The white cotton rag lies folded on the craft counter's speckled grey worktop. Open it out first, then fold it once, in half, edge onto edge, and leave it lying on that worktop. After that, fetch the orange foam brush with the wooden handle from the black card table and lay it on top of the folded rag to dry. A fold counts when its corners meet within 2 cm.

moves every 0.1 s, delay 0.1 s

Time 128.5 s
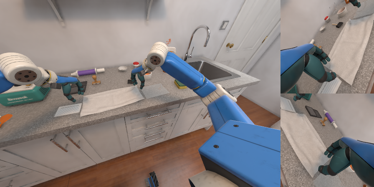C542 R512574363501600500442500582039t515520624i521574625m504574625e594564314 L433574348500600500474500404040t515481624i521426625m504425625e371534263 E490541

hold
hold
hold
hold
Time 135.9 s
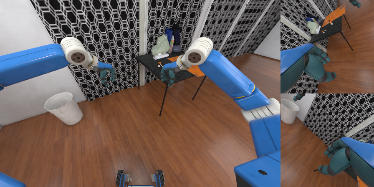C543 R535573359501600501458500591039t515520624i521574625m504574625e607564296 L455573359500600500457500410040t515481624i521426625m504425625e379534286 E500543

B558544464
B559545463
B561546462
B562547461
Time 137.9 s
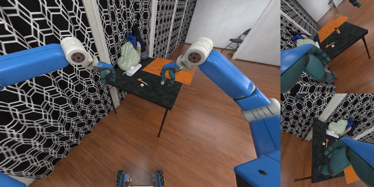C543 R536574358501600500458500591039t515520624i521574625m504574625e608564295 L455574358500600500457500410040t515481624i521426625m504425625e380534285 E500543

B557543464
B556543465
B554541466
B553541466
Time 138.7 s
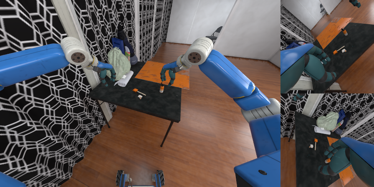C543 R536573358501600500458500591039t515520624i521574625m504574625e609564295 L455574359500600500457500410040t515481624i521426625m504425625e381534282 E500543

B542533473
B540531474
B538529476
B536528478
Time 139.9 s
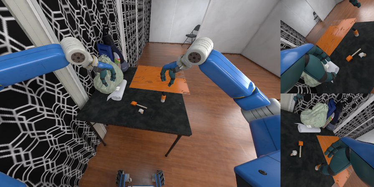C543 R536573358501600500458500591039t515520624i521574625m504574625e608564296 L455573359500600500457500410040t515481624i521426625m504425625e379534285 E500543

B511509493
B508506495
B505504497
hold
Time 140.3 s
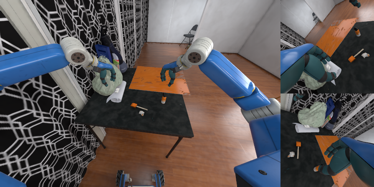C543 R536573358501600500458500591039t515520624i521574625m504574625e608564296 L455574358500600500457500410040t515481624i521426625m504425625e379534285 E500543

hold
hold
hold
hold
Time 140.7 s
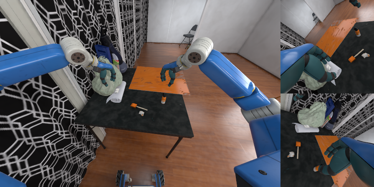C543 R535573358501600500458500591039t515520624i521574625m504574625e607564296 L455573359500600500457500410040t515481624i521426625m504425625e379534285 E500543

hold
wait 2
Rt500497501i500504501m500498499
Rt500489502i499513502m500485490
Rt500479501i496523500m501475474
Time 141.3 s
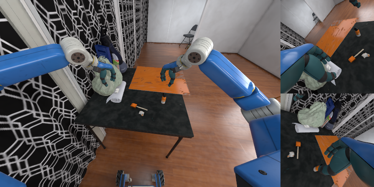C543 R535573358501600500458500591044t515515625i521580627m504569622e607564296 L455573359500600500457500410040t515481624i521426625m504425625e379534285 E500543

Rt500475499i495524498m502474460
Rt500479497i496518496m503486464
Rm501495481
Rm500498493
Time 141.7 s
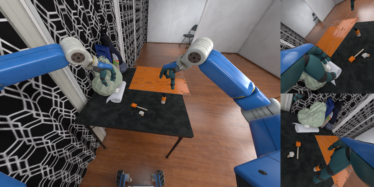C543 R535573358501600500458500591070t515489623i516605624m506544579e607564296 L455573359500600500457500410040t515481624i521426625m504425625e379534285 E500543

Rm500500496
hold
hold
Rm500500499
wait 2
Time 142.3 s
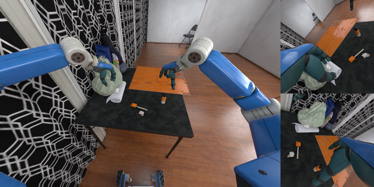C543 R535573358501600500458500591072t515487623i516606623m506543574e607564296 L455573359500600500457500410040t515481624i521426625m504425625e379534285 E500543

hold
R494506501500504500500t500511502i499483501
R486514504500508500500t500512501i499481497
R478523508500513500500t500513501i500484493
R473529510500516500500t500510497i501487484
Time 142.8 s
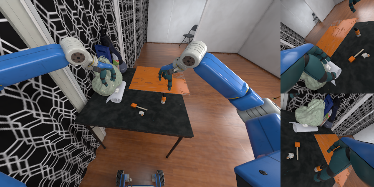C543 R529581361501600500470500595048t515501624i515584619m506543574e603566299 L455573359500600500457500410040t515481624i521426625m504425625e379534285 E500543

R470533510500517500500t500510491i501489487
R470532510501518500500t501513483i502490492
R471532510501518500500i502491498
R471532510501518500500t501510491i501495500
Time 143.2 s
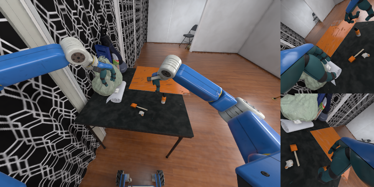C543 R517595366501600500495500600026t516516608i517570608m506543574e591573305 L455573359500600500457500410040t515481624i521426625m504425625e379534285 E500543

R471531510501517501500t501510497i500495500
R471532510500517501500t501510499i500496500
R471532510500517500500t500500499i500498499
R472532510501518500500t500502498i501494497m500500498
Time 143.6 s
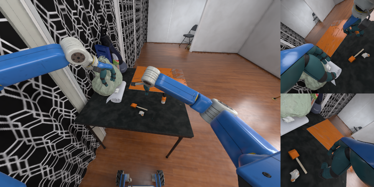C543 R505608370500600499520501598016t517523606i517567607m506543574e575579309 L455573359500600500457500410040t515481624i521426625m504425625e379534285 E500543

R473533509501518500500t500501500i500499500m499500500
R477533508501516500500t500503500
R483535506501511500500i500501501m500500501e472509499
R490536503t501505498i501494498m500500498
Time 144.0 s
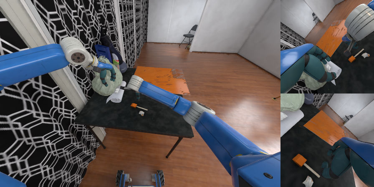C543 R497621373501600500538500592013t517526606i518565607m506543574e561584310 L455573359500600500457500410040t515481624i521426625m504425625e379534285 E500543

R496535501t501502500i500500501m501500500
R500530499500500501500t500503500i500498500m500500499
R501523499t500499501i499503501m500500501
R501516499
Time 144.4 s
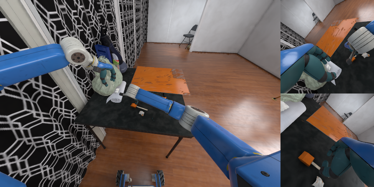C543 R495634374500600500539500592009t517529606i518563607m506543573e558588307 L455573359500600500457500410040t515481624i521426625m504425625e379534285 E500543

R501507499
Ri500501500
hold
hold
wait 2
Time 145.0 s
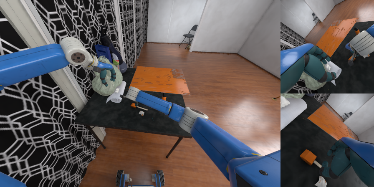C543 R495637374500600500539500592011t518528606i518566608m506543574e558589307 L455573359500600500457500410040t515481624i521426625m504425625e379534285 E500543

R502498500
hold
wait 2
R501506499t500501500i500498500
R502514498t500504499i500496499m500500498
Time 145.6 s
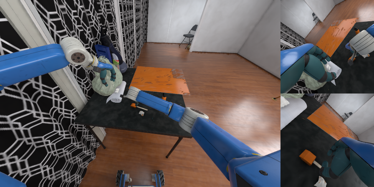C543 R496637374500600500539500592011t518528606i518565608m506543574e558590306 L455573359500600500457500410040t515481624i521426625m504425625e379534285 E500543

R503524498t500501500i500499500m500500501
R503527498
R502525498e496506496
R501518498
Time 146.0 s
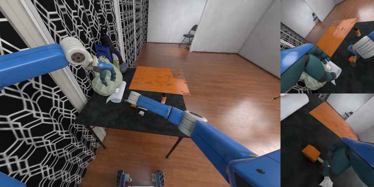C543 R496649374500600500539500592009t518529606i518564608m506543574e557593304 L455573359500600500457500410040t515481624i521426625m504425625e379534285 E500543

R501512499
R501509499
R501505499
R501503499
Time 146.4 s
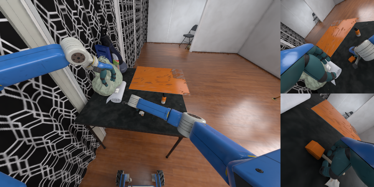C543 R496653374500600500539500592009t518529606i518564608m506543574e557594303 L455574359500600500457500410040t515481624i521426625m504425625e379534285 E500543

hold
hold
hold
R500501499500501500500i500501501
hold
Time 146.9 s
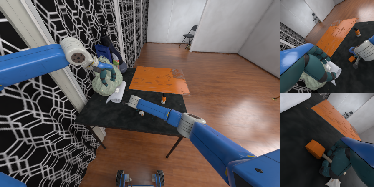C543 R496653374500600500540500592009t517529606i518564607m506543575e556595303 L455574359500600500457500410040t515481624i521426625m504425625e379534285 E500543

hold
hold
R500500500
hold
Rt500500501
R500499499i499501502
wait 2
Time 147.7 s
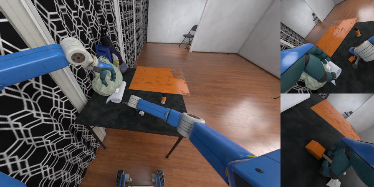C543 R496653374500600500540500592009t517530607i518564608m506543575e556594303 L455574359500600500457500410040t515481624i521426625m504425625e379534285 E500543

Ri499501501
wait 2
Rt500505499i500495500
R501500499499499500500
Rt500504500i501495500
Rt500502500i500495500
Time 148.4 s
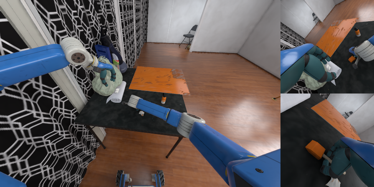C543 R496653374500600500539500592003t517534606i518560608m506543575e556594303 L455574359500600500457500410040t515481624i521426625m504425625e379534285 E500543

Ri500495500
R500499499t500502500i500495500
Rt500498500i500499500
Rt500501498i500499498m500500498
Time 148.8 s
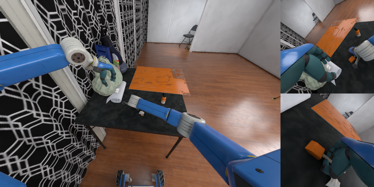C543 R496653374500600500539500592001t517534607i518556608m506543575e556594303 L455574359500600500457500410040t515481624i521426625m504425625e379534285 E500543

Rt501502498i501498498m500500497
Rt501504498i501497499m500500497
R501499499m500500497
Rm500500497
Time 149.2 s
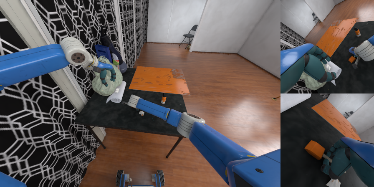C543 R496653374500600500539500592000t518535605i519556607m506543571e556594303 L455574359500600500457500410040t515481624i521426625m504425625e379534285 E500543

Ri500497499m500500497
Rm500500497
Rm500500497
hold
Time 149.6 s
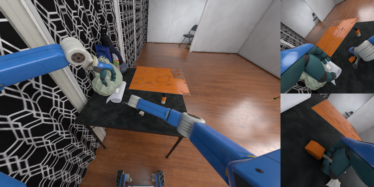C543 R496653374500600500539500592000t518535606i519555607m506543567e556594303 L455574359500600500457500410040t515481624i521426625m504425625e379534285 E500543

Rt500503499m500501498
R501497499
R501494499
R501490499
R501488499
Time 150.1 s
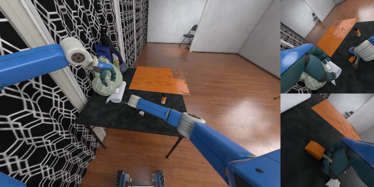C543 R496652374500600499539500592000t518535606i519556607m506544565e557594303 L455574359500600500457500410040t515481624i521426625m504425625e379534285 E500543

R501486499
R500483499
R501477500
R501470500
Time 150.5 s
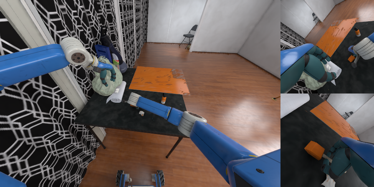C543 R496645374500600500539500592000t518535606i519556607m506544565e558592305 L455574359500600500457500410040t515481624i521426625m504425625e379534285 E500543

R501473499
R500484499
hold
hold
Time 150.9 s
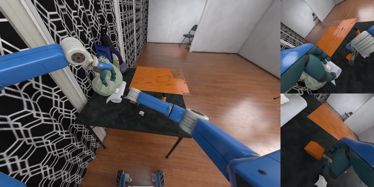C543 R496638374500600500539500592000t518535606i519556607m506544565e558590306 L455574359500600500457500410040t515481624i521426625m504425625e379534285 E500543

R501499499
R504493498501499500500
R508484497501497500500
R515471496500495500500e521490504
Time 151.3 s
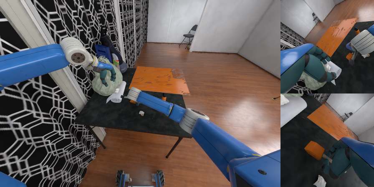C543 R498636373500600500537500593000t518535606i519556607m506544565e561590306 L455574359500600500457500410040t515481624i521426625m504425625e379534285 E500543

R520461494500492500500e528486505
R523454493500491500500e532483504
R524452493500490500500
R524452493499490500500
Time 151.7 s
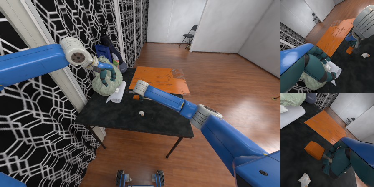C543 R507616371500600501524499597000t518535606i519556607m506544565e573584307 L455573359500600500457500410040t515481624i521426625m504425625e379534285 E500543

R524453494499491500500
R523453494500491500500
R523453493500491500500
R524452493500490500500
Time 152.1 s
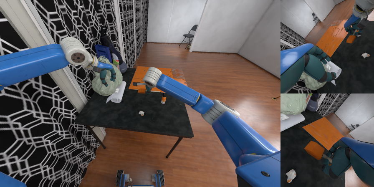C543 R517597368500600501511499599000t518535606i519556607m506544565e584576307 L455574359500600500457500410040t515481624i521426625m504425625e379534285 E500543

R524453493500490500500e522476499
R523455494500491500500
R520460494500492499500
R516467495499494499500
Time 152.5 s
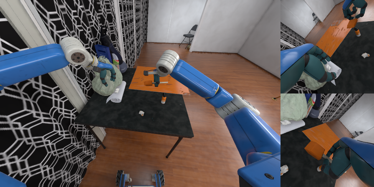C543 R524582367500600501499499600000t518535606i519556607m506544565e592567306 L455573359500600500457500410040t515481624i521426625m504425625e379534285 E500543

R512474496499495500500
R507485498
R504493499500499500500
hold
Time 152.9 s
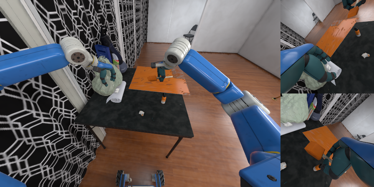C543 R528575366500600500495500600000t518535606i519556607m506544565e595564306 L455573359500600500457500410040t515481624i521426625m504425625e379534285 E500543

hold
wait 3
R499499498
hold
hold
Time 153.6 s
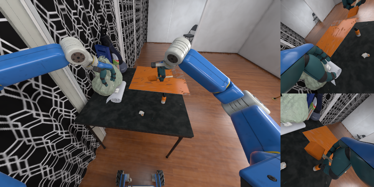C543 R527575366501600500495500600000t518535606i519556607m506544565e595564306 L455573359500600500457500410040t515481624i521426625m504425625e379534285 E500543

R501499499
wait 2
B501498498
B501493494
B502488489
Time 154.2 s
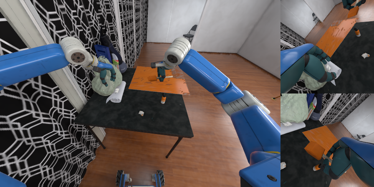C543 R528575366501600500495500600000t518535606i519556607m506544565e596564306 L455573359500600500457500410040t515481624i521426625m504425625e380534285 E500543

B503483484
B505478479
B506472475
B506468471
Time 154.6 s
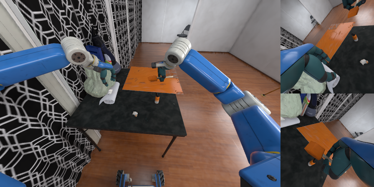C543 R528575366501600500495500600000t518535606i519556607m506544565e594564306 L456573359500600500457500410040t515481624i521426625m504425625e378534284 E500543

B507463466
B507459462
B508455458
Rt501502500i501496498m500500499 B509451454
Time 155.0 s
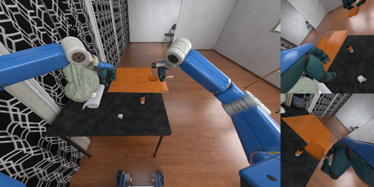C543 R528575366501600500495500600000t518535606i519556607m506544565e596564305 L456573359500600500457500410040t515481624i521426625m504425625e380534285 E500543

B509447450
B510442447
B510440444
B511436441
